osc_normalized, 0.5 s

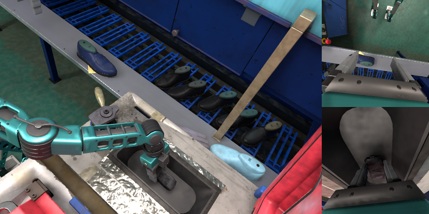R 352 -768 82, 0 -33 -94, 100 0 0, 47. L 407 -47 353, 0 0 -100, 0 100 0, 94. Camera 24 -863 860, 57 27 -78, 61 -77 18

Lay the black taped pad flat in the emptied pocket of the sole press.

[-0.006, -0.007, -0.082, 0.000, 0.000, 0.000, 0.20, 0.000, 0.000, 0.000, 0.000, 0.000, 0.000, -1.00]
